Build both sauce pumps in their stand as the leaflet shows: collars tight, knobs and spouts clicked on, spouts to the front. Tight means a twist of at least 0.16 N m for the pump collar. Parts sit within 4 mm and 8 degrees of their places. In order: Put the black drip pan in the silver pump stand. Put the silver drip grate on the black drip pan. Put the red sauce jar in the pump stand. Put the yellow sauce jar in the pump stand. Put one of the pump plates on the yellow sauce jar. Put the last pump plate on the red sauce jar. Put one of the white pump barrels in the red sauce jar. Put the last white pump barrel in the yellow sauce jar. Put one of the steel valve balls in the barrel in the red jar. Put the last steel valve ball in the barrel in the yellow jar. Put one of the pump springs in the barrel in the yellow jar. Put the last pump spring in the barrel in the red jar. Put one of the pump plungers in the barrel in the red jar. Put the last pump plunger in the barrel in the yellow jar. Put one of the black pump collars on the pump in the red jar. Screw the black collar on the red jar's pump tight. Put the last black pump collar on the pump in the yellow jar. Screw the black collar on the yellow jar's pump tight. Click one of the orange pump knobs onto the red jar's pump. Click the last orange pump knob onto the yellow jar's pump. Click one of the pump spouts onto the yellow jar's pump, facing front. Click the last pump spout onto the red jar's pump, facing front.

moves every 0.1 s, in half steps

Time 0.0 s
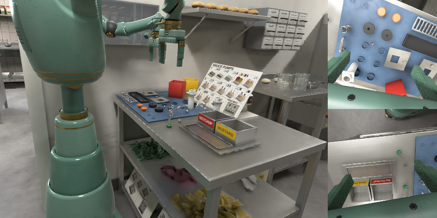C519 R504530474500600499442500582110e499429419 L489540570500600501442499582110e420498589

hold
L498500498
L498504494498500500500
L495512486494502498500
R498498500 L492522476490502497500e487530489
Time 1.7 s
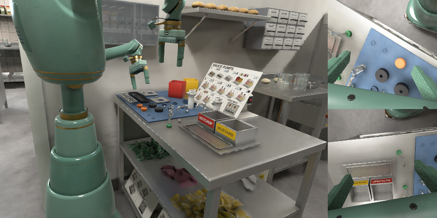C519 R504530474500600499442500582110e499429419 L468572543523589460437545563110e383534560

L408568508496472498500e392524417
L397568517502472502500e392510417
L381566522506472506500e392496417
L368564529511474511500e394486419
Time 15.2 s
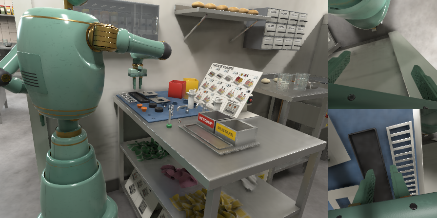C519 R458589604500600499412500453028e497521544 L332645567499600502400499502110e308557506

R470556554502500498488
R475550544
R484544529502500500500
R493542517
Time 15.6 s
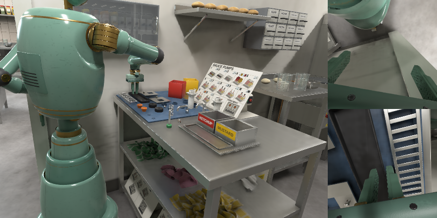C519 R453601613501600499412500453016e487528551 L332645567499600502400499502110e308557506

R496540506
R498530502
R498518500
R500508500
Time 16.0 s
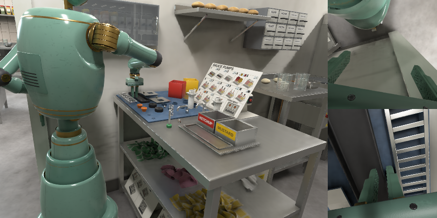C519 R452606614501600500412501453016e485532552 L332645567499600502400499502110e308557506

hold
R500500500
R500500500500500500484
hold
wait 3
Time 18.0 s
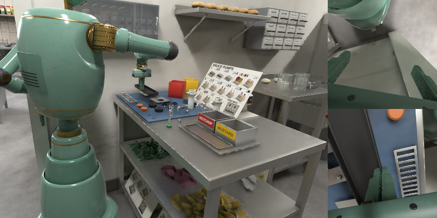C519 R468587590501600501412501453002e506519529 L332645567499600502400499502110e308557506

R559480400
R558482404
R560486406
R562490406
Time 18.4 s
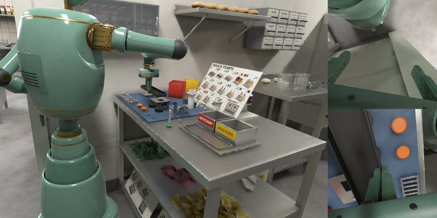C519 R480583570501600501412501453002e513516506 L332645567499600502400499502110e308557506

R562490406
R560490406
R558492406
R556496404
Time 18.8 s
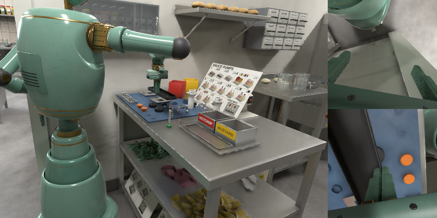C519 R491581553501600501412501453002e513513482 L332645567499600502400499502110e308557506

R555498402
R557498402
R560498404
R560498404
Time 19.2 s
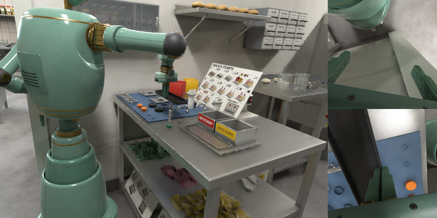C519 R505581530501600500412501453002e505509459 L332645567499600502400499502110e308557506

R560500404
R562500406
R562502406e452488441
R560506406e454494449
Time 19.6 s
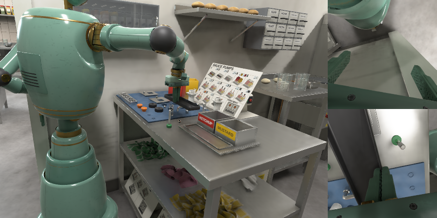C519 R518581510500600500412500453002e495505444 L332645567499600502400499502110e308557506

R558506408e459498459
R556506408e464496466
R556508408e468500472
R558512408e472502476
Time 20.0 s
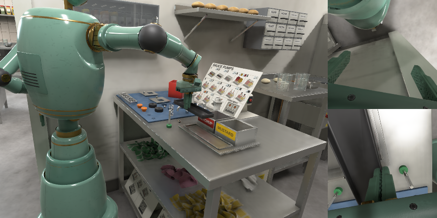C519 R528583493500600500412500453002e487505436 L332645567499600502400499502110e308557506

R560518408e483506485
R558526410e494508494
R547546431e504512504
R531564454e511516509
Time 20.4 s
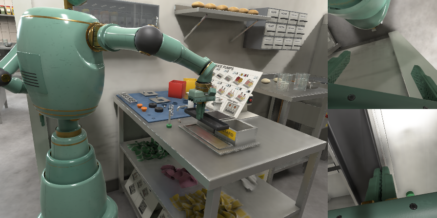C519 R541589473500600500412500453002e486507435 L332645567499600502400499502110e308557506

R516560477
R505542492
R500520500
hold
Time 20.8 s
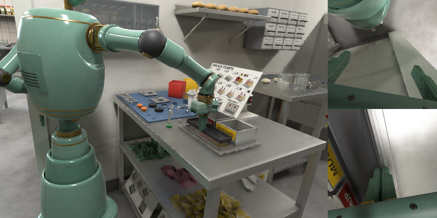C519 R544599469501600500412501453002e488509437 L332645567499600502400499502110e308557506

hold
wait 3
R498498502
hold
hold
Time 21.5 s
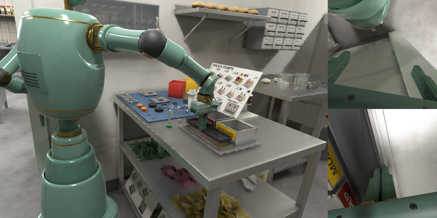C519 R543599470501600500412501453002e488509437 L332645567499600502400499502110e308557506

hold
R500502500498500498500
R498508500
R498510498496500498500
R498510498496500498500
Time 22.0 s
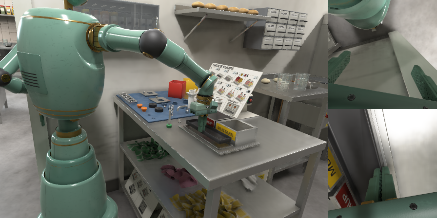C519 R543600470502600498412501453002e489509437 L332645567499600502400499502110e308557506

R500512500
R500514500
R500510502
R498506504
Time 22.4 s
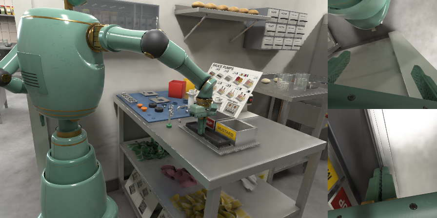C519 R543603470502600497412500453002e490509438 L332645567499600502400499502110e308557506

R498504502502500502500
R498506500506500504500
R500508500
R500506500
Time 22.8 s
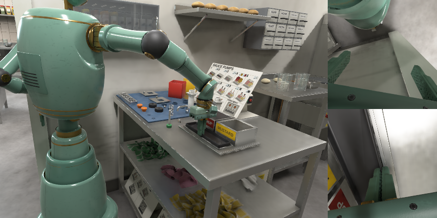C519 R543605470500600500412500453002e490510439 L332645567499600502400499502110e308557506

R500502498
hold
hold
hold
R500502500500500500514
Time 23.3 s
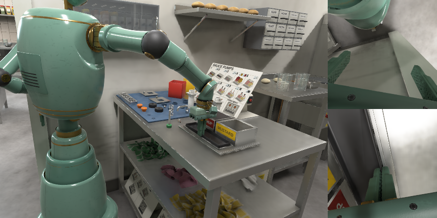C519 R543605470501600500412500453002e490510439 L332645567499600502400499502110e308557506

hold
hold
hold
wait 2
R500484500
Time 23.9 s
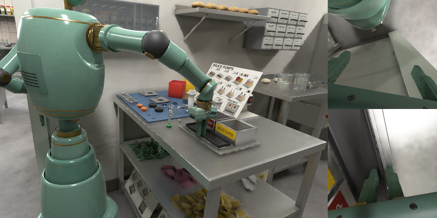C519 R543605470501600500412500453016e491510439 L332645567499600502400499502110e308557506

R498468502500500500503
R489448521
R479438546500500500505
R467450570e498494498
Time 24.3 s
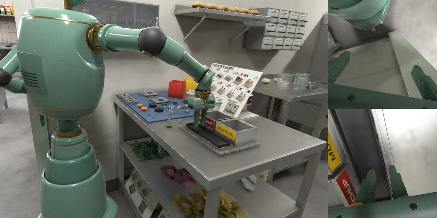C519 R540594476501600500412501453024e488507437 L332645567499600502400499502110e308557506

R456470591500500502506e511500509
R451484600e521500519
R447490600500500502506e528500526
R446490598e532502532
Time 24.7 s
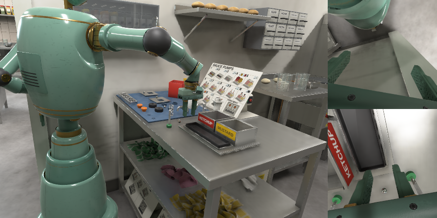C519 R531591493501600500412500453036e491507440 L332645567499600502400499502110e308557506

R444488596500500500505e532508534
R442490594
R440494594500500500506
R440494594
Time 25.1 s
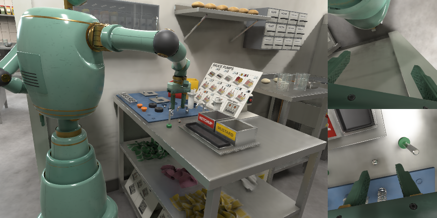C519 R518589516501600499412501453047e499508449 L332645567499600502400499502110e308557506

R440496594500500502506
R438498594
R436498593502500502506
R434498593
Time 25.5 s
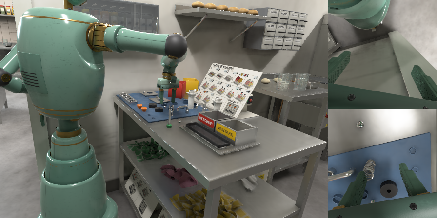C519 R505589535500600500412500453059e508511464 L332645567499600502400498502110e308557506

R432498591500500500506
R432500591
R432500589502500500505e519508609
R432502589
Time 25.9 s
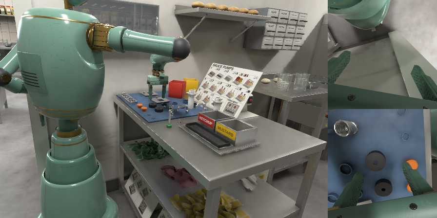C519 R490589554501600500412501453070e514514486 L332645567499600502400498502110e308557506

R430506589502500500506
R428508587
R427508583500500502506
R425508583
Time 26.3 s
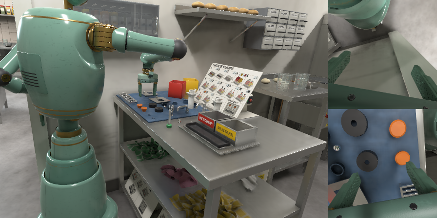C519 R475591572500600499412500453082e513517510 L332645567499600502400498502110e308557506

R423510583502500500505
R422512586
R424514585502500500506
R424516585
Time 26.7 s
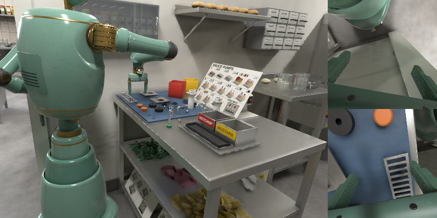C519 R459594590501600499412501453093e504520533 L332645567499600502400498502110e308557506

R425518581500500502505
R427516573
R432514565
R449512550
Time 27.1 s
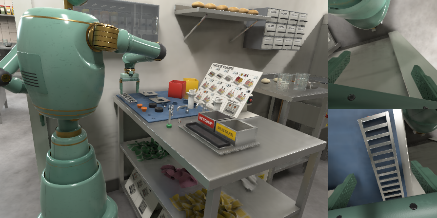C519 R444597605500600499411500454098e490523550 L332645567499600502400498502110e308557506

R468508532
R487504517
R498502506502500500505
hold
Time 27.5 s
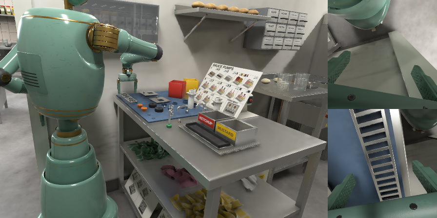C519 R441598608501600499411500453103e485524554 L332645567499600502400499502110e308557506

hold
R500498500500500500497
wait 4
R500500498
hold
R500500498
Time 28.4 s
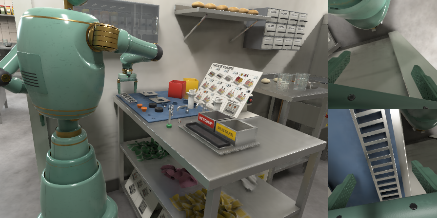C519 R441598608501600499411500453100e486524554 L332645567499600502400499502110e308557506

hold
hold
R502506498500498500490
R502516498502498500476
R502528500
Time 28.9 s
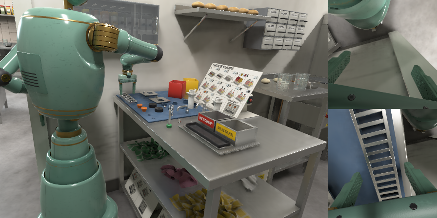C519 R441600608500600500412500453076e486525554 L332645567499600502400499502110e308557506

R502532502
R502528500
R500518498
R500510498
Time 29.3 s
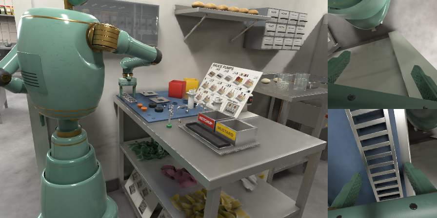C519 R442605608501600500412500453076e485529553 L332645567499600502400499502110e308557506

hold
hold
R500498500500500500460
R500498500500500500460
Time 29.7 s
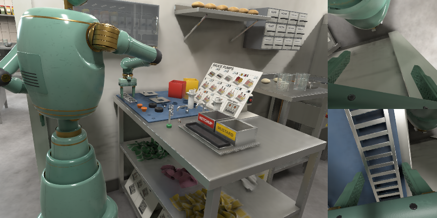C519 R442606608500600500412500453054e485529553 L332645567499600502400499502110e308557506

R500498500500500500460
R500500500500500500490
R500500500500500500490
R500500500500500500490
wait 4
R500484500
R506468496
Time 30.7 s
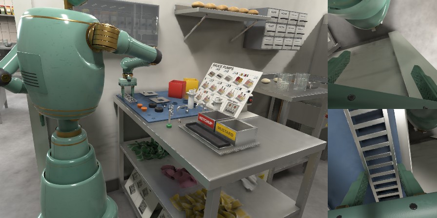C519 R442605608500600500412500453053e485529553 L332645567499600502400499502110e308557506

R523452478
R541446459
R562454440
R577468427
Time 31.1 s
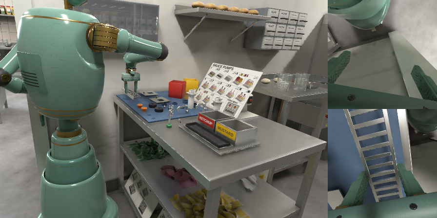C519 R450595600501600501412501453053e495522546 L332645567499600502400499502110e308557506

R583476420
R583480420
R583484420
R585486418
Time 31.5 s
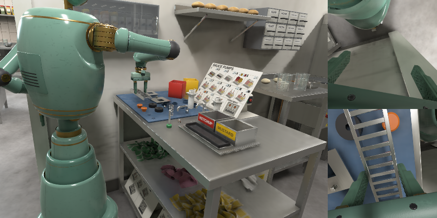C519 R467591584500600501412501453053e508518526 L332645567499600502400499502110e308557506

R583484416
R578482414
R576484415
R576486415
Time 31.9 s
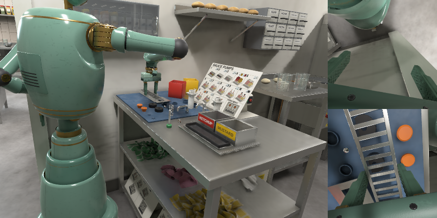C519 R484588567500600501412501453053e514515503 L332645567499600502400499502110e308557506

R576488415
R574490413
R574492411
R574494409
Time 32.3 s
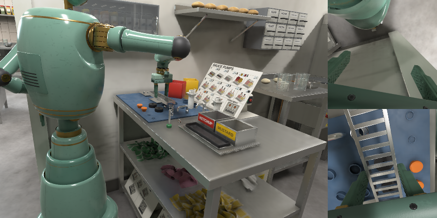C519 R500586549500600500412500453053e513513479 L332645567499600502400499502110e308557506

R572496409
R570498407
R568500407
R566502407
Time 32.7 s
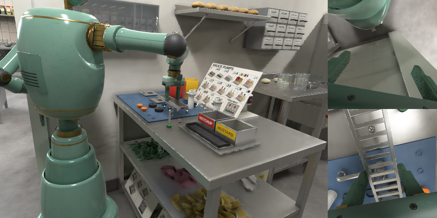C519 R514585530500600500412500453053e506510460 L332645567499600502400499502110e308557506

R564502405
R562502406e464490440
R562502406e465496450
R564504403e465500454
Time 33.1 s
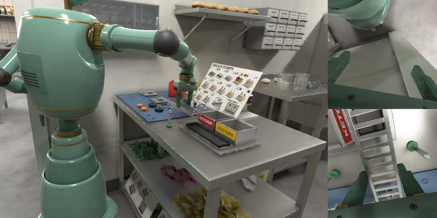C519 R526586512500600500412500453053e498508448 L332645567499600502400499502110e308557506

R561506402
R561508402
R559508402
R557510402
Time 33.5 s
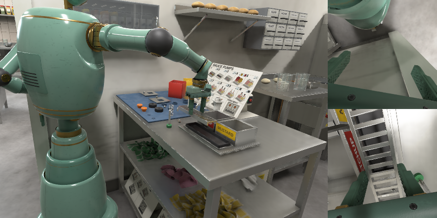C519 R541588489500600500412500453053e493507441 L332645567499600502400499502110e308557506

R550518408
R539526421e498512496
R523532452
R509532481
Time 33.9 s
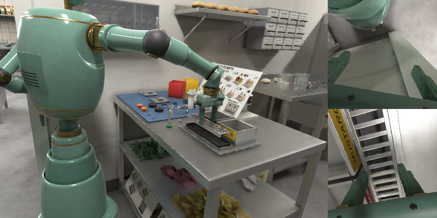C519 R549593473500600500412500453053e492509440 L332645567499600502400499502110e308557506

R502520498
hold
hold
hold
hold
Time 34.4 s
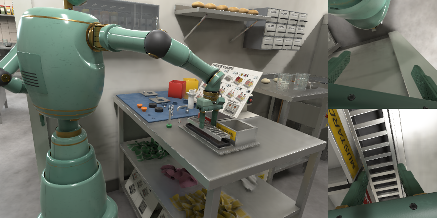C519 R550596473500600500412500453053e492509441 L332645567499600502400499502110e308557506

R500498502
R498498504
hold
hold
R500498500
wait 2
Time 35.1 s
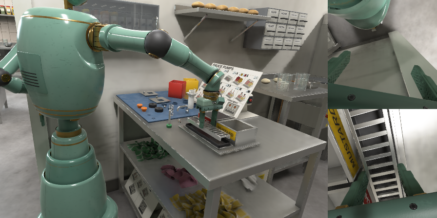C519 R550596473500600500412500453053e492509441 L332645567499600502400499502110e308557506

R500500500498500498500
R502502500494500496500
R502504500494500496500
R502506500494500496500
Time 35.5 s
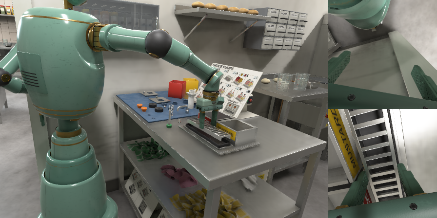C519 R550597473502600497412501453053e493509442 L332645567499600502400499502110e308557506

R500510498
R500514500
R498510502
R498506506
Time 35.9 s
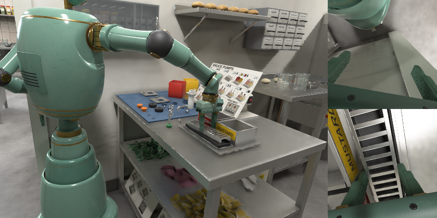C519 R550599473503600495412501453053e494509443 L332645567499600502400499502110e308557506

R498506504504500504500
R500510500508500505500
R502512496508500503500
R502510496
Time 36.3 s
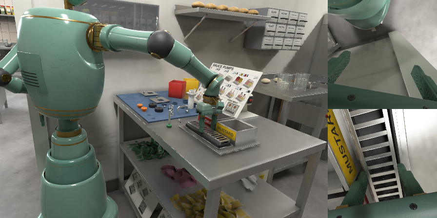C519 R550601474501600499412500453053e495510444 L332645567499600502400499502110e308557506

hold
R498500500
hold
hold
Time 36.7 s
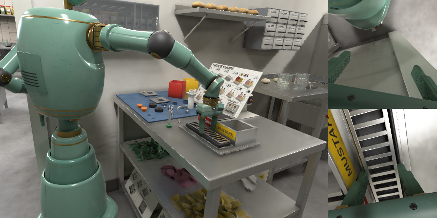C519 R550602473501600500412500453053e495510444 L332645567499600502400499502110e308557506

R500500500500500500514
R500500500500500500506
hold
hold
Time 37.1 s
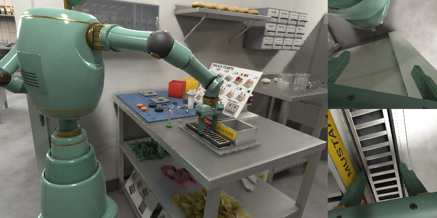C519 R550602473501600500412501453059e495510444 L332645567499600502400499502110e308557506

hold
hold
hold
hold
hold
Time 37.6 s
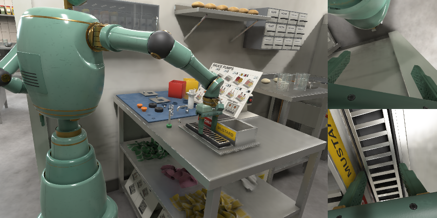C519 R550603473501600500412500453059e495510444 L332645567499600502400499502110e308557506

R502484502
R502464506
R503434514
R504412530
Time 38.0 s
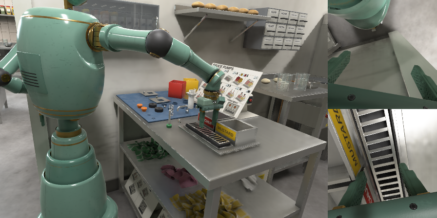C519 R550593475501600500412501453059e493509442 L332645567499600502400499502110e308557506

R500416556500496500500
R500430586500490500500e515500517
R499446600500488500500e530504534
R503454608500488500500e539506545
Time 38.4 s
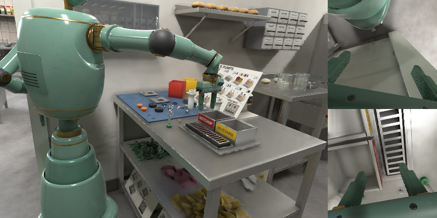C519 R550581490501600500415500448059e496508445 L332645567499600502400498502110e308557506

R503458608500488500500
R501462608500488500500
R501466608500488500500
R501468610500488500500
